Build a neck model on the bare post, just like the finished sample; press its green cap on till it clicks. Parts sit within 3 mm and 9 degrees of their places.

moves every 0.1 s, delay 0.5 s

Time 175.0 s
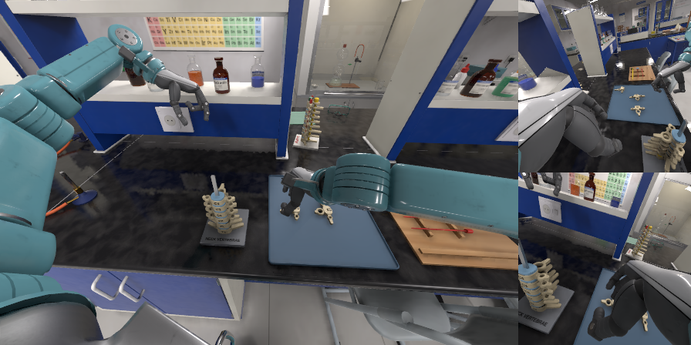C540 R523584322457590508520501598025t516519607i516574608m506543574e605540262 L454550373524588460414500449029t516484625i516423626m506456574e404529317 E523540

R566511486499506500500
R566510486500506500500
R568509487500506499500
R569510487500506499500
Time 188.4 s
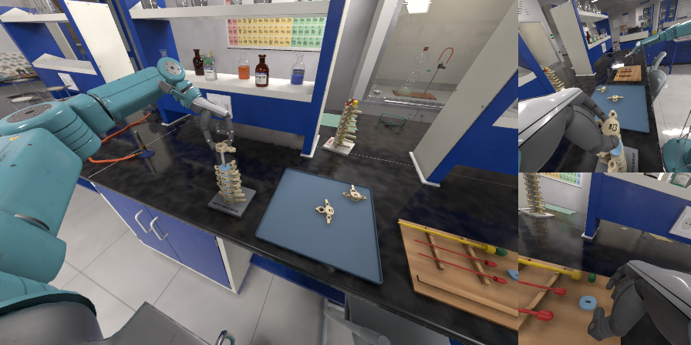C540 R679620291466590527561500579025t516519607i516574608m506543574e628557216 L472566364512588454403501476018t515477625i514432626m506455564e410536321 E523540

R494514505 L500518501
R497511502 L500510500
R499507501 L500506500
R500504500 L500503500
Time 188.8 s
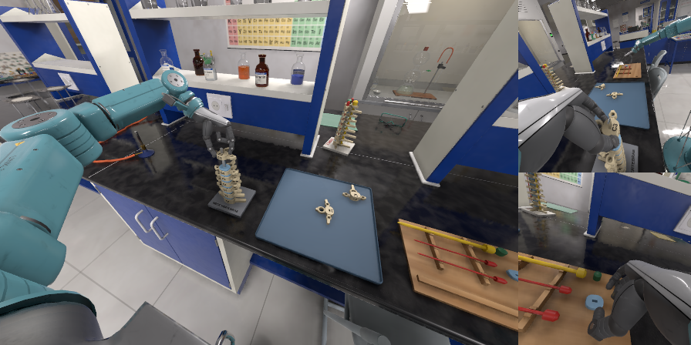C540 R675625293465590527561500579025t516519607i516574608m506543574e627559216 L472576364512588454403501476018t515477625i514432626m506455564e409541321 E523540

hold
L500502500500500500500
Rt500501500 Lt499488497m500500499
Rt500502500i500497500 Lt499491498i501509498
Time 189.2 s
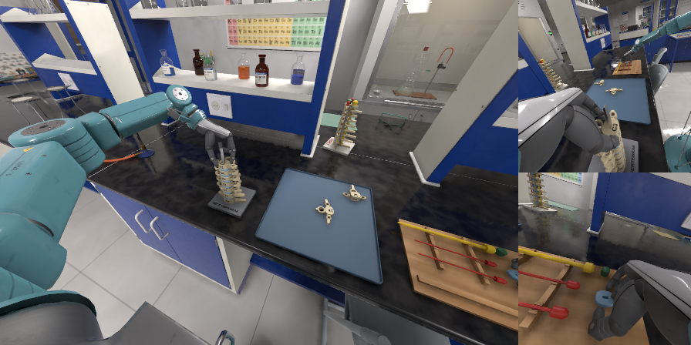C540 R674630295465590527561500579025t516519607i516574608m506543574e626562218 L472582364512588454403501476018t515477625i515432625m506455564e409543321 E523540

Rt500504500i500495500 Lt500497500i501503500m500499500
Rt500504500 L500501500t500501500i500499500m500500501
Ri501495500 Lt500501500i500499500
R500502500i501495500 L500500501t500502500i500498500
Rt500503500i501495500 L500494502t500502500i500498500
Rt500504500i500495500 L499487505t500505500i500494500m500500501
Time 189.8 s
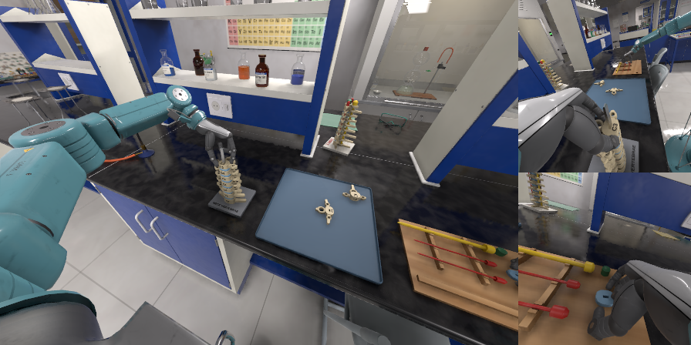C540 R674630295465590527561500579022t517520606i517572608m506543574e626562219 L472582364512588454403501476019t515477625i515431626m506455563e409543321 E523540

Rt499500500i500499500 L495482516i500494500m500501505
Rt499502499i500498498m500501499 L490477527500498500500m500500506
R500501500t500504498i501496497m500500497 L480468522500493500500t500501500m500500506e509483504
R500498499t500505499i501495498m500500497 L470460511500488501500m500500505e488479494
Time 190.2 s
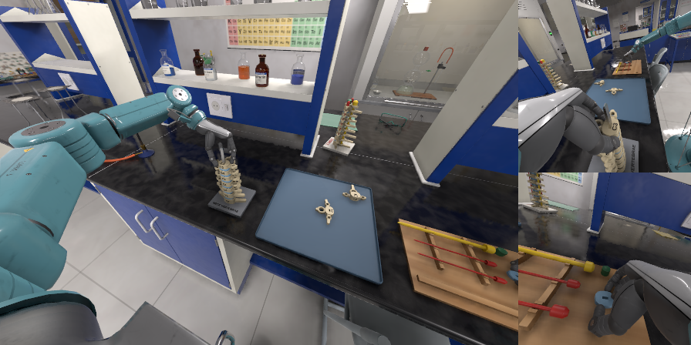C540 R674630295465590527561500579017t517523606i518566608m506543574e626562218 L472581364512588454403501476022t515479625i515429626m506455564e409543321 E523540

R500490499t499505499i501494498m500500497 L467457503501485501500m500501504
R498482501t499502499i501495499m500500497 L471460500501485501500
R491475505t499501499i500496499m500500497 L478469500500488501500
R481472508500501500500m500500497 L485479499500492500500m500500501
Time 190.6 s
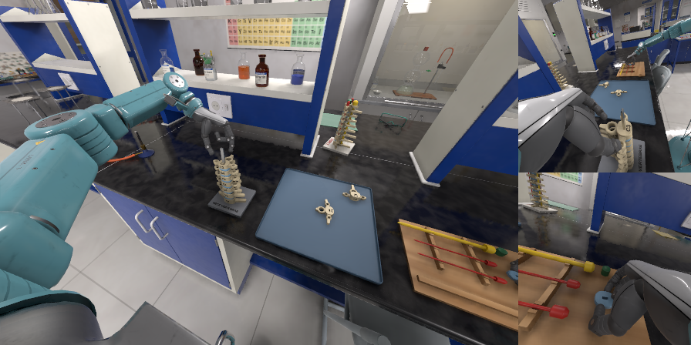C540 R673630295465590527561500579015t518524606i517565607m506544573e626562218 L468571372514588454404501472029t515483625i515423626m506456570e415538323 E523540

R465472514500502500500e507471479 L491487499500496500500
R451473520500502500500i501495498m500501498e505470484 L494492499500497500500
R443474522500503501500t500502499m500501498 L497497500
R441474522500503501500t500503499i501494498m500501498
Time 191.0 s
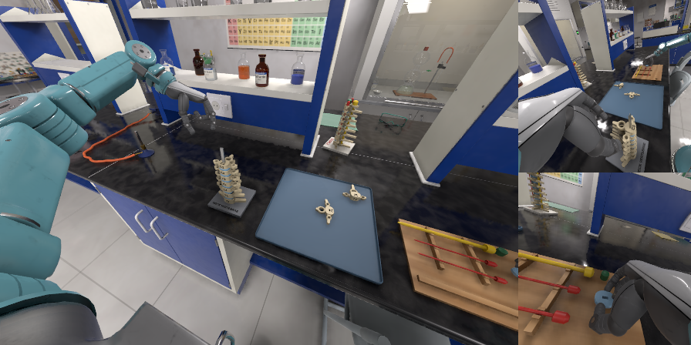C540 R672623296466590527561500579014t518525607i517566608m506543569e628557214 L456554374522588459412500453029t515484625i515423626m506457574e406531318 E523540

R441473523500503501500t500504498m500501498
R441472523500504501500i501493497m500500498
R441472522500504501500t499504498m500500498
R441472522500503501500e498490521
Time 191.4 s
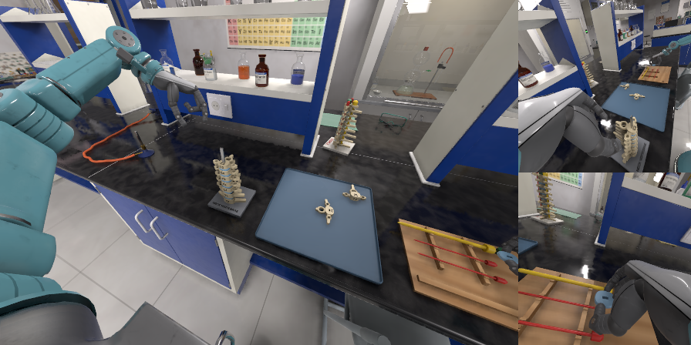C540 R653612303467590528564500577015t517525607i517566608m506544566e630546207 L453550373525588460415500448029t515484625i515423626m506457574e403530317 E523540

R441472523500503500500e497490528
R441472524501504500500e494488536
R442474524500504501500
R442472524500503501500
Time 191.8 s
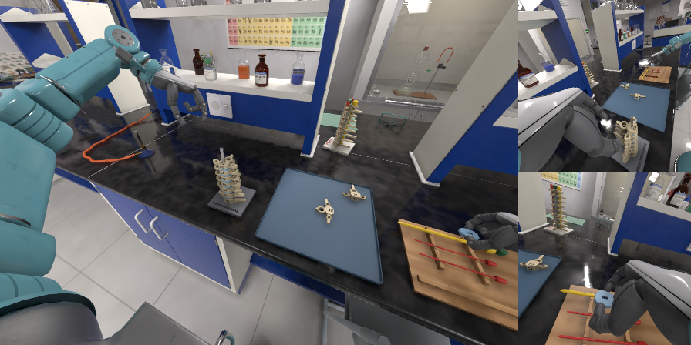C540 R628600313468590530568500573015t518526607i517566608m506545563e630541209 L453550373525588460414500448029t515484625i515423626m506457574e403530317 E523540

R441474523500503500500
R442475523500503500500e478481547
R441474523500503500500
R441473522500503500500
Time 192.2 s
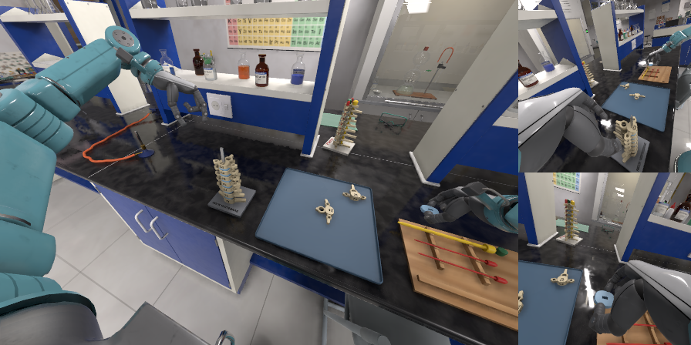C540 R603588323470590532572500570015t518526607i517566608m506545563e628536223 L453550373524588460414500448029t515484625i515423626m506457574e403530317 E523540

R441473522500503500500e462482545 Le500500499
R442472523500503500500e456481543
R443472523500503500500e454481537
R445474520500503501500e451483533
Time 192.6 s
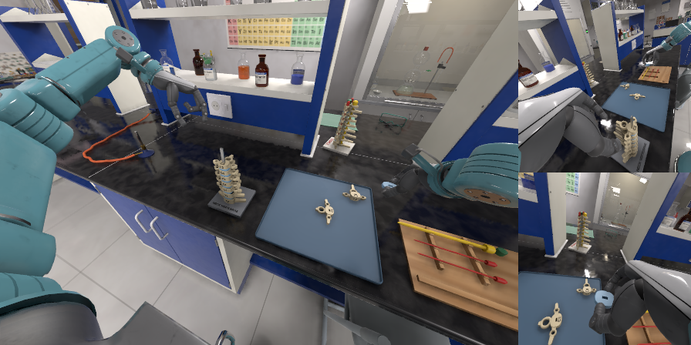C540 R578577333471590533575500566015t518526607i517566608m506545563e619529243 L453550373524588460414500448029t515484625i515423626m506457574e403530317 E523540

R456479515500503501500e459488524
R469484511e470492515
R481490507501501500500
R490496504
